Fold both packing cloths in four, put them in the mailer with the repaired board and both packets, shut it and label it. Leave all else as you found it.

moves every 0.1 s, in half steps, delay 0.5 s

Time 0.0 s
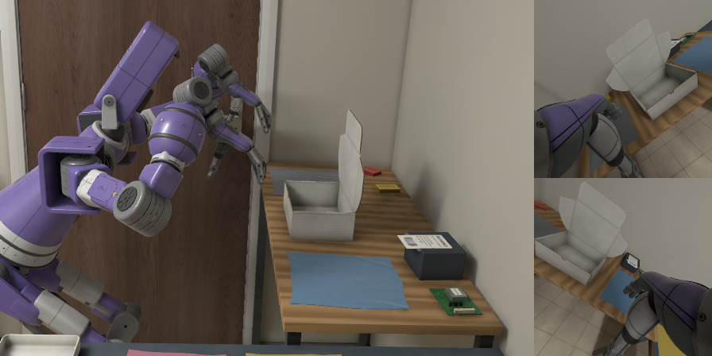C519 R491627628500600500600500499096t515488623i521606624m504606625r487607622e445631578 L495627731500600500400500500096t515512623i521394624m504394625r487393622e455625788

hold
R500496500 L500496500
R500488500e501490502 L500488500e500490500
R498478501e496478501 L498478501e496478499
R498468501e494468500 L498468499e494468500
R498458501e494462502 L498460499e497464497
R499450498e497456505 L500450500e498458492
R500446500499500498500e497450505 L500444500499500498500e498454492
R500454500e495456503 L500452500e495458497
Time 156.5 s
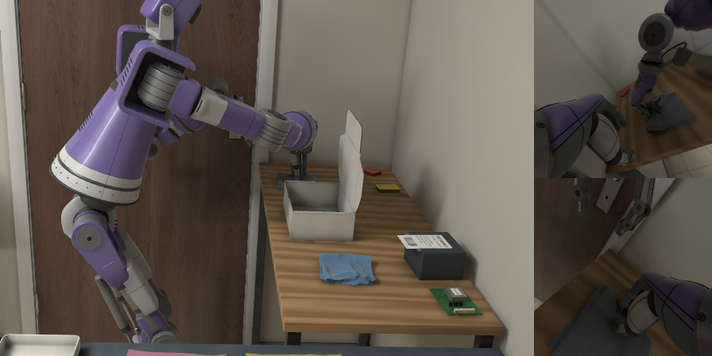C519 R537676771507600500496500600010t514530626i521557626m504553626r487552622e511613681 L506652783520598505405521475042t515481625i521425626m504425625r487424621e414655778

Rt502518496i499495498m500496498
Rt502518496i499495498
hold
Ri500494498m501495498
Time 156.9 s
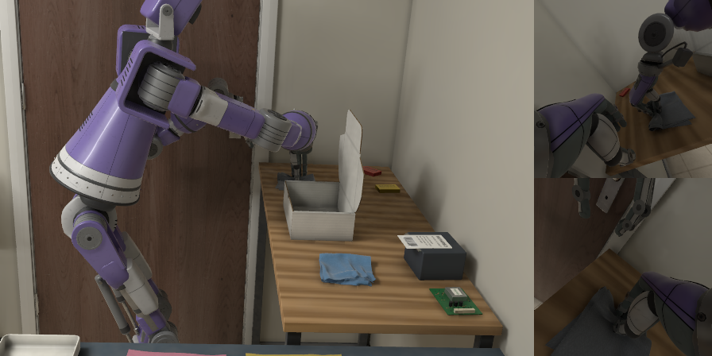C519 R537676772507600501496500600006t514528625i521549625m504548626r487547622e511613681 L506652783520598505405521475042t515481625i521425626m504425625r487424621e414655778

Rt502518495
hold
Rm500494497
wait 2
Rt502518495
hold
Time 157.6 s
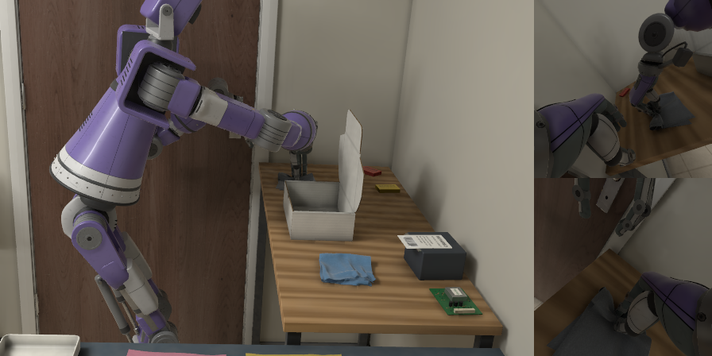C519 R537676771507600500496500600004t514530625i522549625m504549626r487547622e511613681 L506652783520598505405521475042t515481625i521425626m504425625r487424621e414655778

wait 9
R499500498
R499492496t503523493i498490496m502493497
R501480496t503524493i498489496
R501468496t503524492
R501466496
R500468494499498498500i498488495
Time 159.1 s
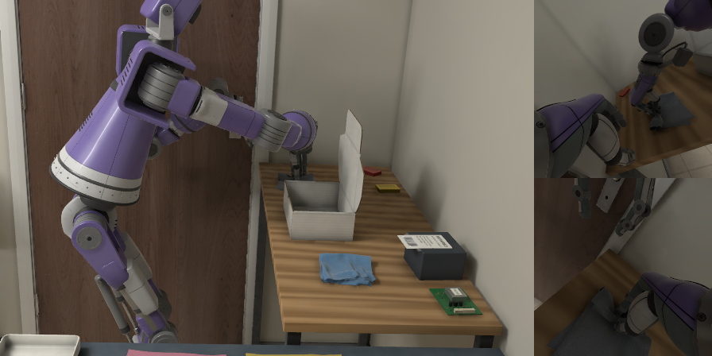C519 R537676771507600500496500600004t514530625i522549625m503549626r487547622e511613681 L506652783520598505405521475042t515481625i521425626m504425625r487424621e414655778

R502468491
R503468489500500500500
R501468487
R501466487
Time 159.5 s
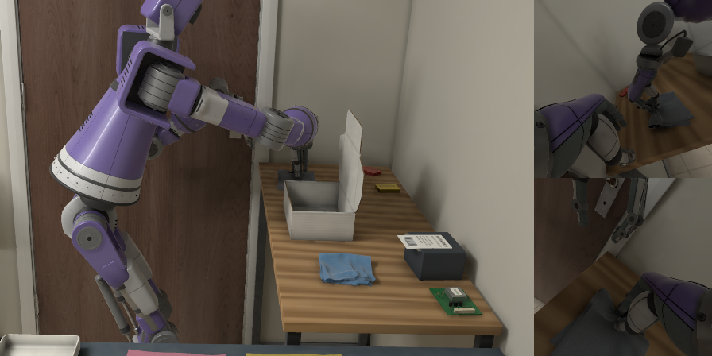C519 R537671770507600501496500600003t514532625i522550626m504549627r487547622e513611679 L506652783520598505405521475042t515481625i521425626m504425625r487424621e414655778

R501468487
R500472485
R500470484e509480481
R500470484e509478481
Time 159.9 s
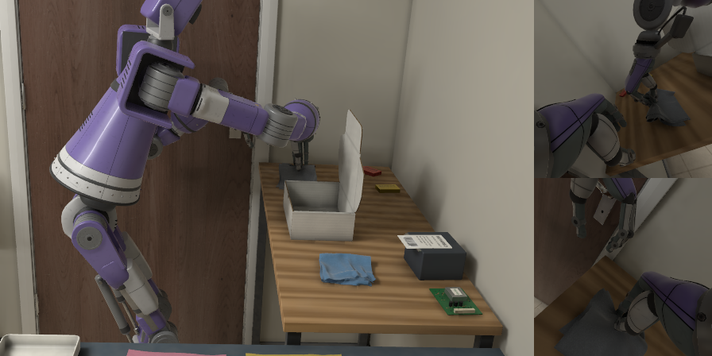C519 R538665768508600500496500600003t514532625i520550626m504549627r487547622e515608676 L506652783520598505405521475042t515481625i521425626m504425625r487424621e414655778

R500470484
R500472485
R502468485500498500500
R500466485
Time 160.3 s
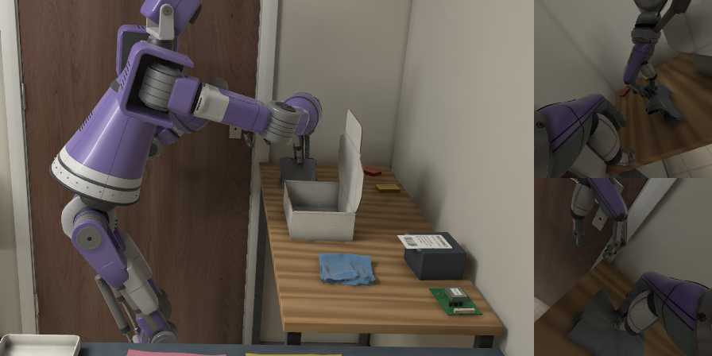C519 R538658766508600501496500600003t514532625i520550626m504549627r487547622e517605672 L506652783520598505405521475042t515481625i521425626m504425625r487424621e414655778

R500468485
R498470486
R500470484
R504472482
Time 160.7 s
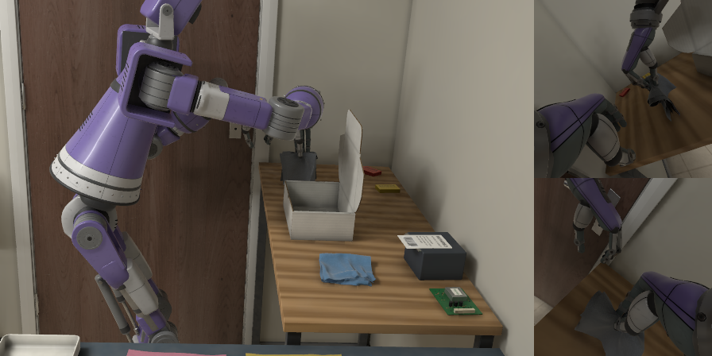C519 R538651762508600501496500600003t514532625i520550626m504549627r487547622e519601668 L506652783520598505405520475042t515481625i521425626m504425625r487424621e414655778

R504474484501498502500
R503478487
R501484489
R500488494
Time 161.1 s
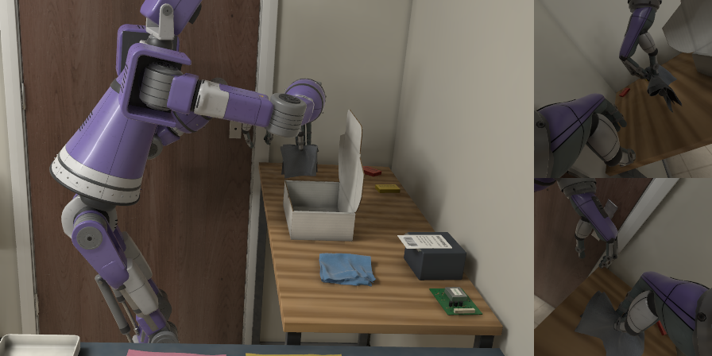C519 R538644759508600501495500600003t514532625i520550626m504549627r487547622e520598664 L506652783520598505405521475042t515481625i521425626m504425625r487424621e414655778

hold
R499498498
hold
hold
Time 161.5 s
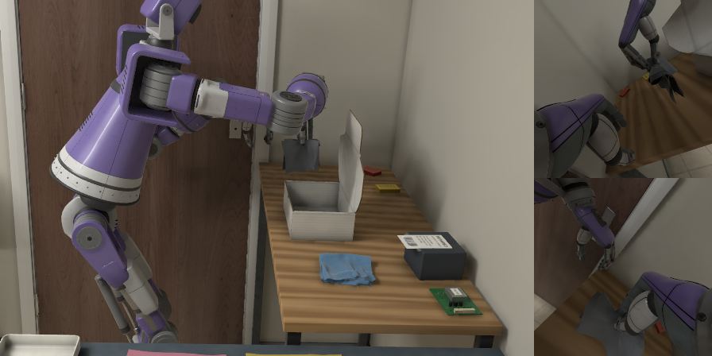C519 R538639756507600501494499600003t514532625i520550626m504549627r487547622e521596661 L506652783520598505405521475042t515481625i521425626m504425625r487424621e414655778

hold
hold
hold
hold
hold
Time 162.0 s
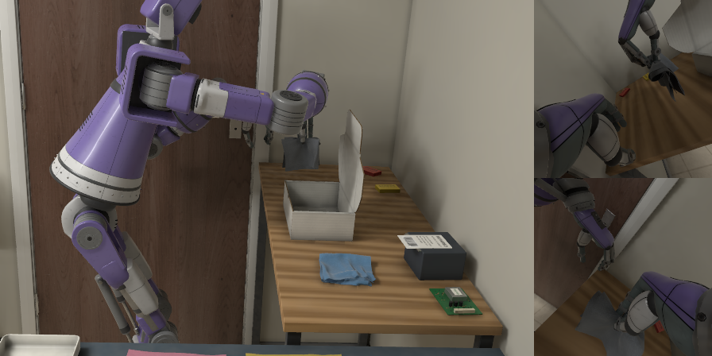C519 R538638755507600501494499600003t514532625i520550626m504549627r487547622e521595660 L506652783520598505405521475042t515481625i521425626m504425625r487424621e414655778

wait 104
R502494491
R504488482
R504480468499500498500
R503478458e504484460
R504478453500498500500e501484456
R504484453
R507484455
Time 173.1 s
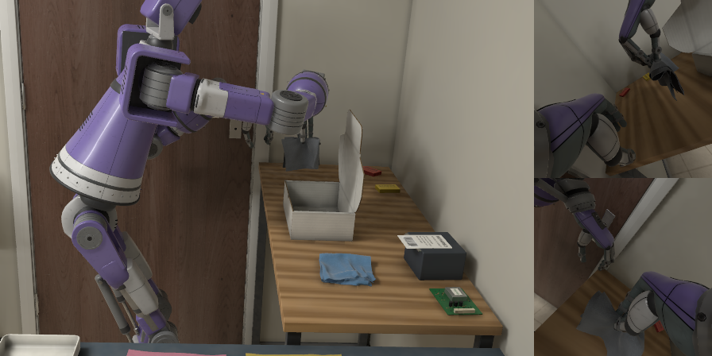C519 R539637754507600501494499600003t514532625i520550626m504549627r487547622e521595659 L506652783520598505405520475042t515481625i521425626m504425625r487424621e414655778

R508490452498498501500
R510490450
R510494450
R509498448
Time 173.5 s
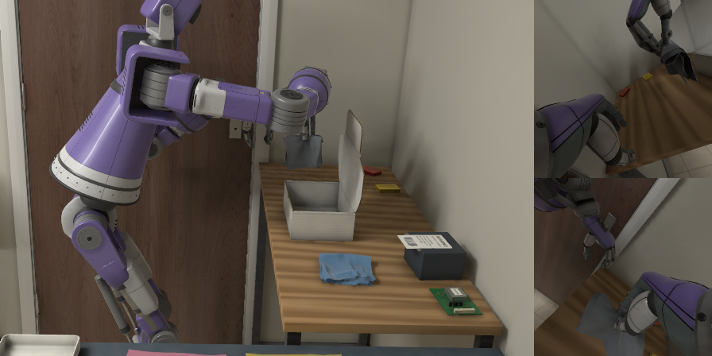C519 R539633745508600501493499600003t514532625i520550626m504549627r487547622e521592652 L506652783520598505405521475042t515481625i521425626m504425625r487424621e414655778

R510500450500498500500
R510498450
R510496450e490494461
R510498452499498502500e490492463
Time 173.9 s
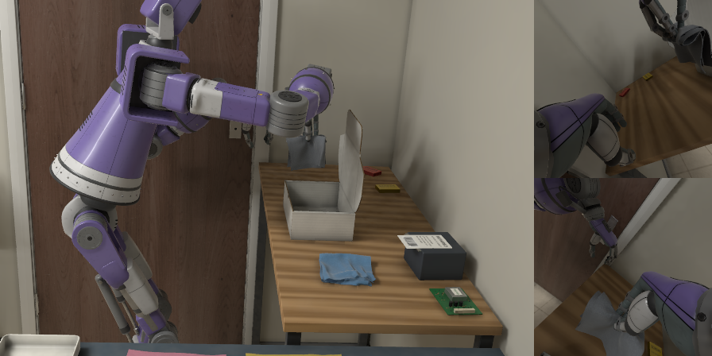C519 R541631735508600501492500600003t514532625i520550626m504549627r487547622e520592643 L506652783520598505405521475042t515481625i521425626m504425625r487424621e414654778

R510500452
R510500450500498500500
R507498448
R506498451
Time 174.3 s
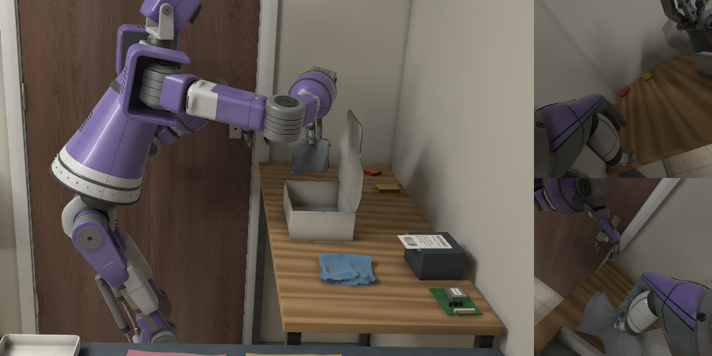C519 R543630724508600501492500600003t514532625i520550626m504549627r487547622e518592633 L506652783520598505405521475042t515481625i521425626m504425625r487424621e414654778

R506500451
R506504451
R508508450
R506512451
